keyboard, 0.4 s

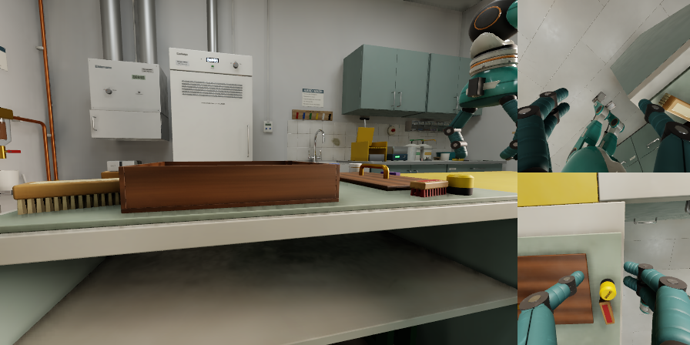R 436 -8 384, 0 100 0, 21 0 -98, 56, tips 0 -37 145, 12 36 146, -12 36 146. L -433 -46 143, 0 100 0, 62 0 78, 100, tips 0 59 146, 12 -58 147, -12 -58 147. Base. Camera 941, 0 9 100, 100 0 0

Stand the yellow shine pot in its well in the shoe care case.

R> a8 s2 x10 thumb 0 8 -1 index 0 -6 0 middle 0 -6 0
